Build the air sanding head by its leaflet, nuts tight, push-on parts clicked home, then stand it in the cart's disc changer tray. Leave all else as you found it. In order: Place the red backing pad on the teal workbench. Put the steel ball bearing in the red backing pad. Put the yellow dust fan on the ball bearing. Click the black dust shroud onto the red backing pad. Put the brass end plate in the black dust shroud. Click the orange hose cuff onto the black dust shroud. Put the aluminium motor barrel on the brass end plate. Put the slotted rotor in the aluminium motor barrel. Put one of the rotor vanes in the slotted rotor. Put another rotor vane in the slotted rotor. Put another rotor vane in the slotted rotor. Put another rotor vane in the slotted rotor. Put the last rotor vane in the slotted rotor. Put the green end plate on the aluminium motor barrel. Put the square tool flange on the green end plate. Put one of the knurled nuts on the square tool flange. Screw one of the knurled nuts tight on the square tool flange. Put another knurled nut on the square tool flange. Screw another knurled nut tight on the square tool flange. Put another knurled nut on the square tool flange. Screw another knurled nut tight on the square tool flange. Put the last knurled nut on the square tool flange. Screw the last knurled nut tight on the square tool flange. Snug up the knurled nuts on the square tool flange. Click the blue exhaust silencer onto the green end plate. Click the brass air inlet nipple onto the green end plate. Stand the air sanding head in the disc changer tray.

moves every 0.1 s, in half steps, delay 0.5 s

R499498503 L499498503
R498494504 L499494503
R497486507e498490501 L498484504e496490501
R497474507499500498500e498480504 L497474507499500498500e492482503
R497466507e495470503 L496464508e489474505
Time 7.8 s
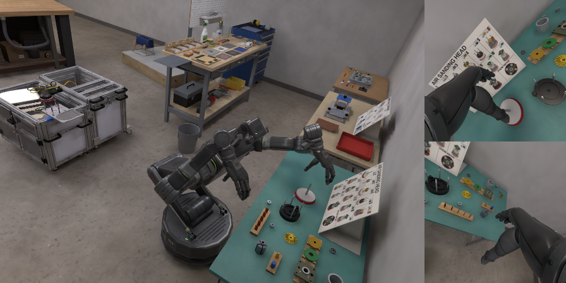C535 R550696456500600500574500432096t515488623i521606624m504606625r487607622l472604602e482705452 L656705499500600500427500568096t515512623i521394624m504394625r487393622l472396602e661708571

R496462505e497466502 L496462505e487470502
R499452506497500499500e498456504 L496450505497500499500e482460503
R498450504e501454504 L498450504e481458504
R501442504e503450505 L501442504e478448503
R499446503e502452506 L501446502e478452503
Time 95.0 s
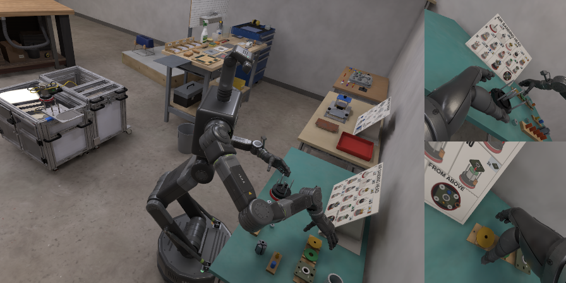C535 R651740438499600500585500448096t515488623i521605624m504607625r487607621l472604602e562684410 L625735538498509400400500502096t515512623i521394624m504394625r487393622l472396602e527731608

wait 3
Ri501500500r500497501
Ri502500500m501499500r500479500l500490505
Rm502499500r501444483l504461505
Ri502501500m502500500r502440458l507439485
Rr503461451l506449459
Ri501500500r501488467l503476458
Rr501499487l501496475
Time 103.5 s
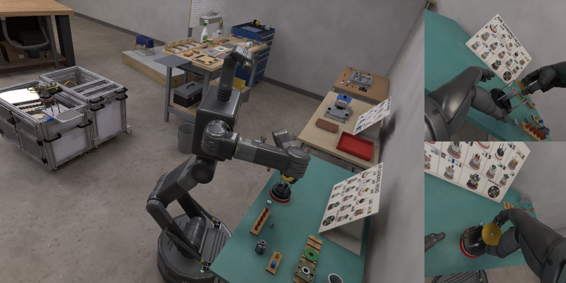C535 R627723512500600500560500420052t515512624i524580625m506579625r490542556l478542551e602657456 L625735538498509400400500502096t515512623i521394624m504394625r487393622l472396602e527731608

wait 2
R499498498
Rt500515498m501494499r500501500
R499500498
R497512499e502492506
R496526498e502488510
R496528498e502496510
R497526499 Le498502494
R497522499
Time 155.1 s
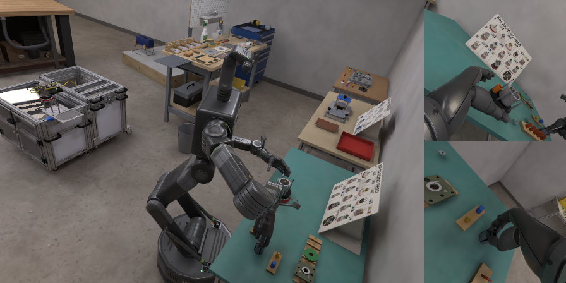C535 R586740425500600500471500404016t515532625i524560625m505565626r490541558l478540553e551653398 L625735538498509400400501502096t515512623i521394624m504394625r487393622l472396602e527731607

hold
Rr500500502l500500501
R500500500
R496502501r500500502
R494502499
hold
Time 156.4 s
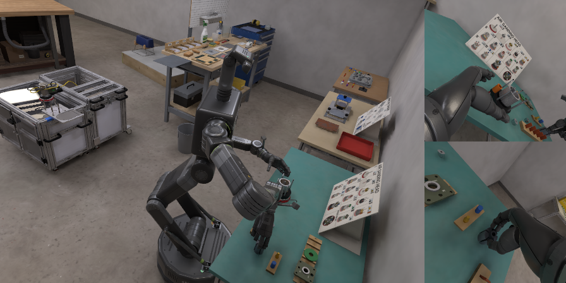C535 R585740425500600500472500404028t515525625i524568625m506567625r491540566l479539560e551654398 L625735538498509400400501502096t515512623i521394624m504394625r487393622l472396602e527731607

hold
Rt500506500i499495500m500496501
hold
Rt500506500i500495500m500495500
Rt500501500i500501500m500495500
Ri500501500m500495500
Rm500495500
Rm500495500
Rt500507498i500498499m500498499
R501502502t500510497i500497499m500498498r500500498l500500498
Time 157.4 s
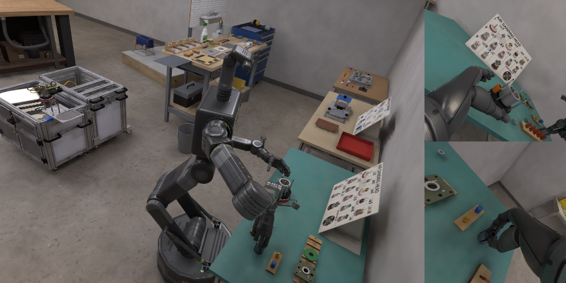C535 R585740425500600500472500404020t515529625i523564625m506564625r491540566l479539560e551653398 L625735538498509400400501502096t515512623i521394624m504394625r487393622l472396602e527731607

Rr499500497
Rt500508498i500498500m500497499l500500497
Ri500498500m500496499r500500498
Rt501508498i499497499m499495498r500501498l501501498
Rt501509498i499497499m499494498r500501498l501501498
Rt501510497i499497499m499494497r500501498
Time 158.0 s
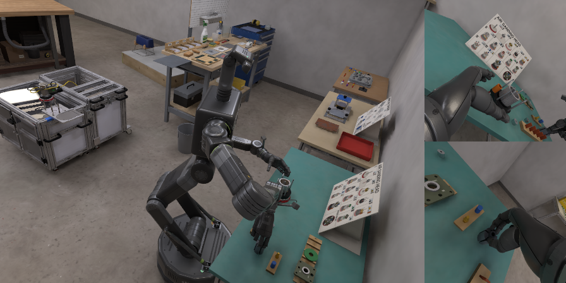C535 R585740425500600500472500404014t515532624i524563625m506558625r491540566l479539559e550654398 L625735538498509400400501502096t515512623i521394624m504394625r487393622l472396602e527731607

Rt501511497i500496499r500501498l500500498
Rt501512496i500495499m500494497
Rt501513496r500500498l500501499
Rt501515495i499494498m500493497r500500498l500501499
hold
R503490501t501517495i498493498m500492497r500501499l500500499
R503470501t501518494m500491496r500501499
R501456502t501518493i499492497m500490495l500500499
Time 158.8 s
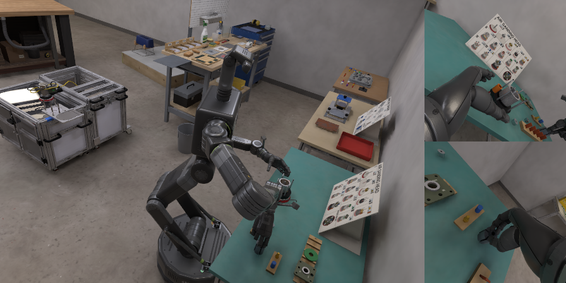C535 R585740425500600500472500404010t516534624i524561624m506557624r490542560l479540554e550654398 L625735538498509400400501502096t515512623i521394624m504394625r487393622l472396602e527731607

R501450504t501519493i499490497m500489495r500501498l500501499
R501460504
hold
R503494501
hold
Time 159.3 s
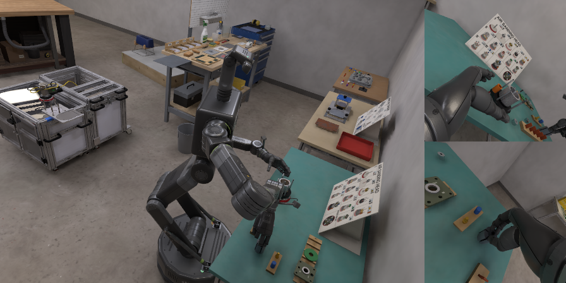C535 R585737425500600500471500404010t516535624i523561625m506558625r490542558l478541553e550653398 L625735538498509400400500502096t515512623i521394624m504394625r487393622l472396602e527731607

hold
hold
hold
hold
R507484514500494500500
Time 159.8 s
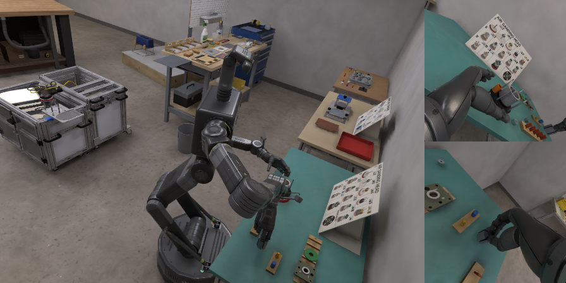C535 R585731425500600500471500404009t516535624i524560625m507558625r490543556l478542552e547650397 L625735538498509400400501502096t515512623i521394624m504394625r487393622l472396602e527731607

R515472529500486500500
R529468556500476500500e552476522
R539470578500466500500e576478535
R545470590500462500500e584482544
R544470589500462500500e579480547
R543468587500460500500
R542466588500460500500
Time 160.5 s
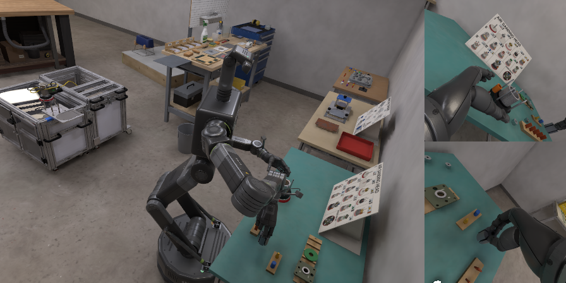C535 R586727429500600500478500402009t516535624i524560625m507558625r490543556l478542552e549649397 L625735538498509400400501502096t515512623i521394624m504394625r487393622l472396602e527731607

R542470588500460500500
R543468587502460499500e557460565
R543466587502460499500e551446570
R541466584500462500500e542456564
R544466584500460500500e535472558
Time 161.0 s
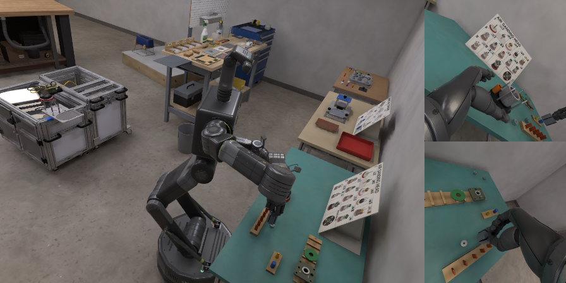C535 R598720452500600500514500401009t516535624i524560625m507558625r490543556l478542552e569643409 L625735538498509400400500502096t515512623i521394624m504394625r487393622l472396602e527731607

R544468584501460502500e530476554
R543468582502460499500
R542470585502460499500
R542472585500460500500
R542476585500460500500
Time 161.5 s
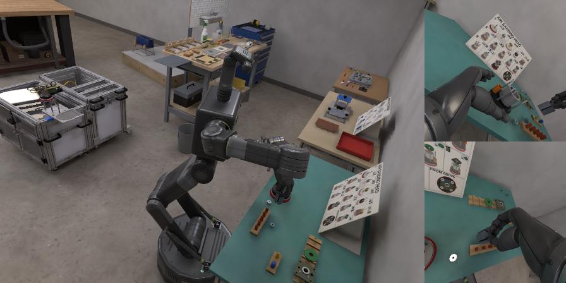C535 R609711475500600500548499412009t516535624i524560625m507558625r490543556l478542552e584633426 L625735538498509400400500502096t515512623i521394624m504394625r487393622l472396602e527731607

R541488584502462499500e523510540
R537502579502464499500t501518493i498490496l500500499
R526522552502474499500
R514532524502488499500
R503526505
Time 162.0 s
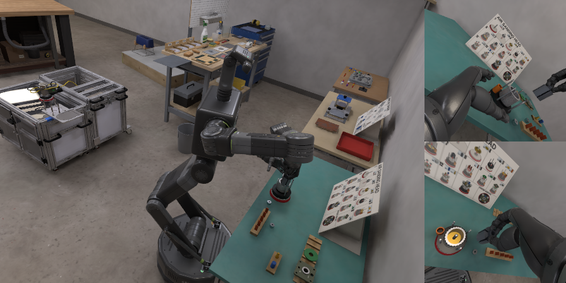C535 R620704498500600499576500435009t516535624i524561625m507558625r490543556l478542552e592628440 L625735538498509400400500502096t515512623i521394624m504394625r487393622l472396602e527731607

hold
hold
hold
hold
hold
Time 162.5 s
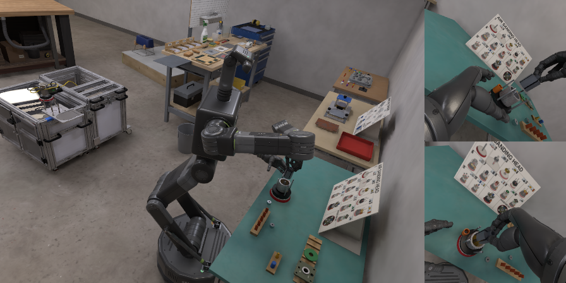C535 R627708513500600500589500454009t516535624i524560625m507558625r490543556l478542551e597632450 L625735538498509400400500502096t515512623i521394624m504394625r487393622l472396602e527731607

R501498497
R499498496
hold
hold
hold
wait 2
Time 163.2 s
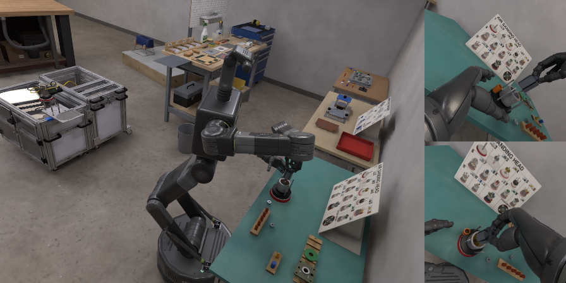C535 R627709513500600500589500454009t516535624i524560625m507557625r490543556l478542551e597633450 L625735538498509400400500502096t515512623i521394624m504394625r487393622l472396602e527731607

hold
R497506499494498499500
R497514502488498496500
R495524503491500497500
R496526501
R498518497
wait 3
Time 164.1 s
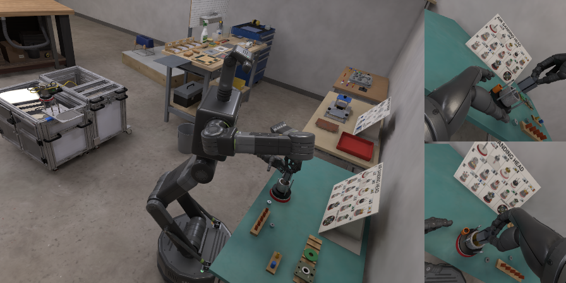C535 R627710512501600496589497455009t516535624i524560625m507557625r490543556l478542551e598633453 L625735538498509400400500502096t515512623i521394624m504394625r487393622l472396602e527731607

hold
hold
hold
R501504497
R501510497
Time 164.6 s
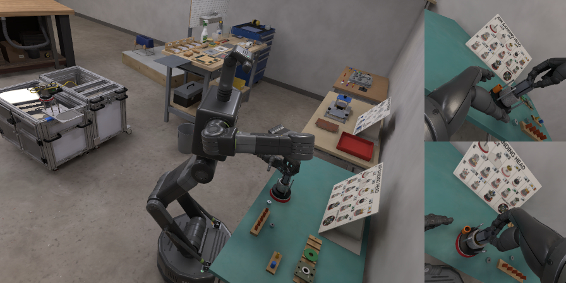C535 R626714513502600494589496455009t516535624i524560625m507557625r490543556l478542551e599636454 L625735538498509400400500502096t515512623i521394624m504394625r487393622l472396602e527731607

R500516500
R500516500
R500522500
R501528497
R501538497
R502542499
R500536500
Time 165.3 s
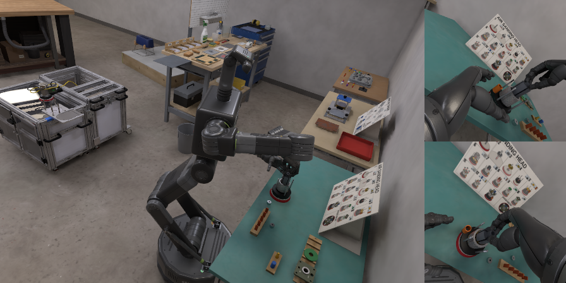C535 R626717513502600494589496455009t516535624i524560625m507557625r490543556l478542551e600637455 L625735538498509400400500502096t515512623i521394624m504394625r487393622l472396602e527731607

R499524498
R499512498
hold
hold
R499500498t501514496i498492497m499492496
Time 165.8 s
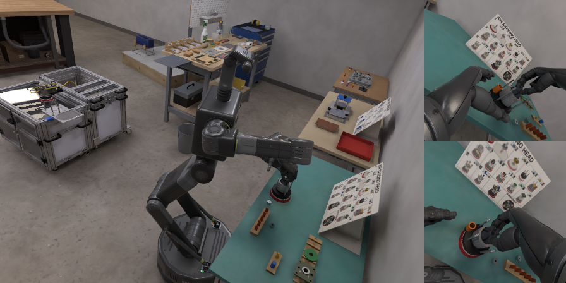C535 R627727513501600494589496455009t516535624i524560625m507557625r490543556l478542551e601643456 L625735538498509400400500502096t515512623i521394624m504394625r487393622l472396602e527731607

Rt500505499i499497499m500497499
Rt500499500i500501500m500501500
Rt500499500i500501500
R499500498t500498500i500502500m500502500
Rt500497500i500502500m500502500
Rt500494500i500506500m500507500r500499501l500499501
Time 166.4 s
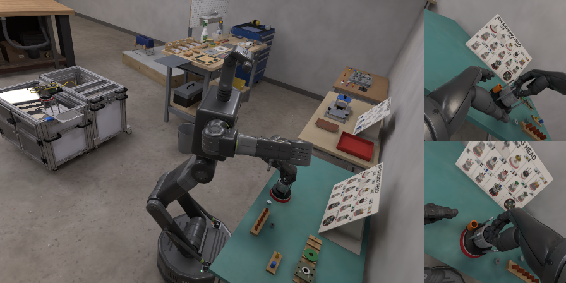C535 R627729513502600494589496455009t515534624i524560625m507557625r490543556l478542551e602645457 L625735538498509400400500502096t515512623i521394624m504394625r487393622l472396602e527731607

Rt500492500i500506500m500509499r500500503
Rt500492500i500504500m500506499r500499505l501498505
Rt500496500i500500501m499502500r500499503l501499503
Rt499497501r500498506l501499506
Rt500502500i499500500r500498505l501499505
Rt500509499i499497499m500496499r500499502l501500502
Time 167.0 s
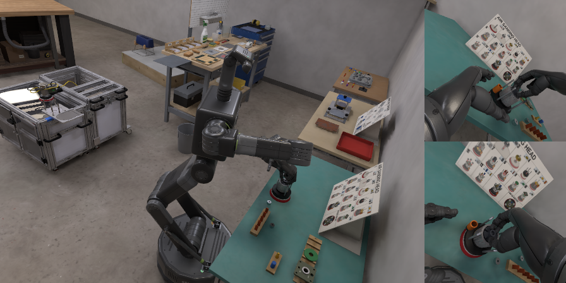C535 R627729513502600494589496455020t515530624i524566625m507564625r490543557l478541551e602645457 L625735538498509400400500502096t515512623i521394624m504394625r487393622l472396602e527731607

Rt500499501i500500499m500499500r500500502l500500502
Ri500501500
R501496497t500494501m500502501
R501476497t500497500
R498454497500502500500t500497500
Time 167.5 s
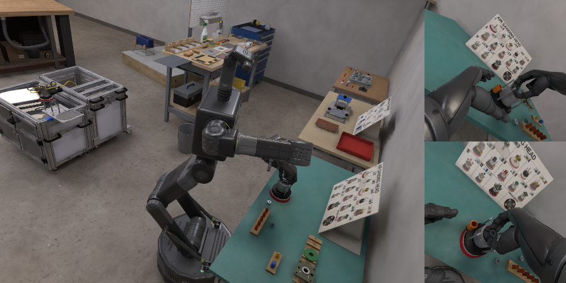C535 R627729513502600494589496455025t515528624i524567625m506568625r490540565l479539559e602645457 L625735538498509400400500502096t515512623i521394624m504394625r487393622l472396602e527731607

R491440487500516500500t500499500
R482442474500532500500
R469472456503552501500t500501500
R461504444503568501500
R457520438503578501500
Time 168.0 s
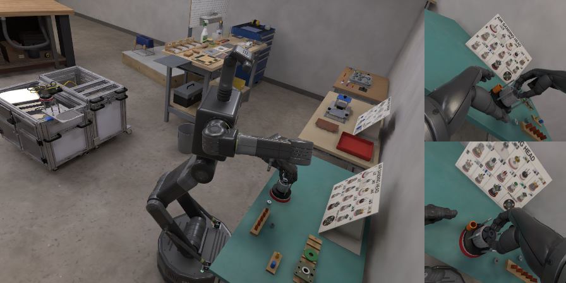C535 R627726513502600495589496455026t515526624i523567625m506567626r490540566l479539560e601644457 L625735538498509400400500502096t515512623i521394624m504394625r487393622l472396602e527731607

R457524435503580501500e498520487
R458524436503578501500e495506482
R458524436502580499500e492516471
R456526436502580499500e487518460
R455528439502578499500e485504461
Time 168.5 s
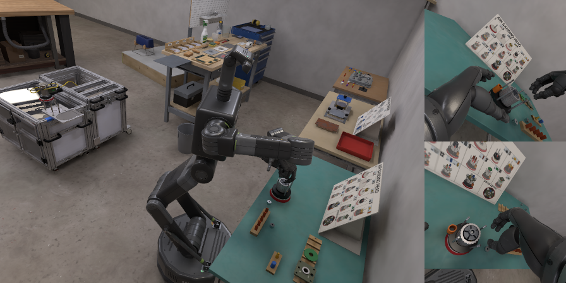C535 R619719503500600496562497422026t515526624i523568625m506567626r490540566l479539560e600640453 L625735538498509400400500502096t515512623i521394624m504394625r487393622l472396602e527731607

R457530442502576499500e484506455
R461530447500568500500
R469530458500550500500
R481526472500532500500
R490516485500516500500
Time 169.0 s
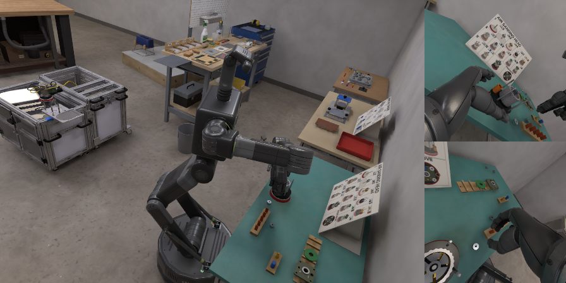C535 R608725487499600499494499400026t515527624i523568625m506567626r490540566l479539560e598645446 L625735538498509400400500502096t515512623i521394624m504394625r487393622l472396602e527731607

R497504495500506500500
hold
hold
hold
hold
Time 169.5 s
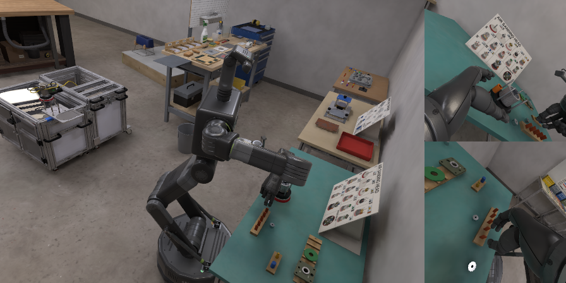C535 R600733476500600500449500414026t515527624i523568625m506567626r490540566l479539560e594649435 L625735538498509400400500502096t515512623i521394624m504394625r487393622l472396602e527731607

Rt500499500i500502501m500499499
R500500500t499491502i499511503m499492494
Rt499477502i496524502m499481478
Rt500469500i494530499m500480463
Rt501471497i495525496m500488462
Rm501495477
Ri497505498m501499489
Ri498502499m500499494
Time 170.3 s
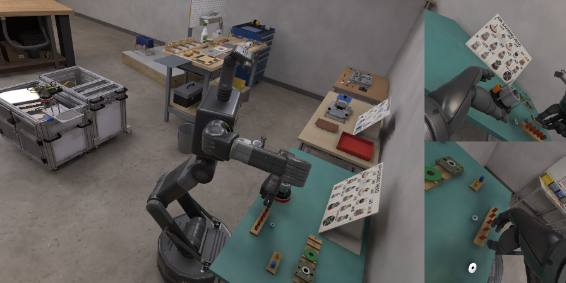C535 R600733476500600500448500415032t515521626i523575628m506562621r490540566l479539560e593650435 L625735538498509400400500502096t515512623i521394624m504394625r487393622l472396602e527731607

Rm500500496
hold
hold
hold
hold
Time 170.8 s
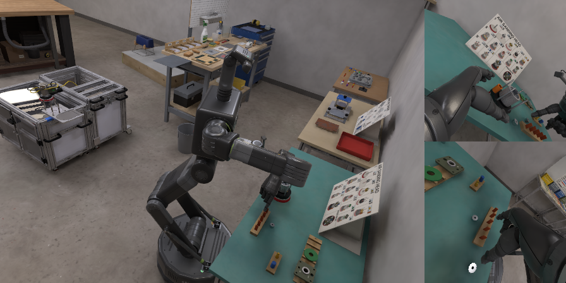C535 R600733476500600500448500414071t515488623i516604624m506544578r490540566l479539560e593650435 L625735538498509400400500502096t515512623i521394624m504394625r487393622l472396602e527731607

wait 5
Rt500507501i500497501
Rt500513501i500491501
Rt500515501i500488501
Rt500512500
Rt500512500i500496498
Rt499514500i499494499
Rt500513500i500490500
Rt500510500i500488500
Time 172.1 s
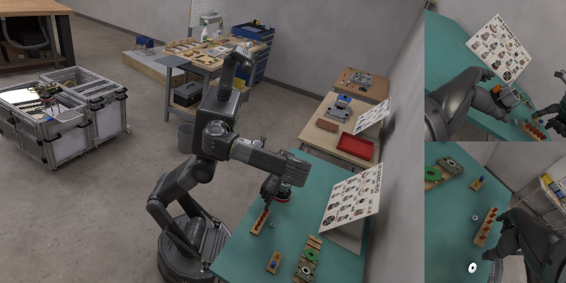C535 R600733476500600500448500414057t516498624i515596627m506544575r490540566l479539560e593650435 L625735538498509400400500502096t515512623i521394624m504394625r487393622l472396602e527731607

Rt500509500i500489500
Rt500508500i500488500
Rt500509500i500488500
Rt500502500i500493500
Rt501510497i501488497m500500498r500500499l500500499
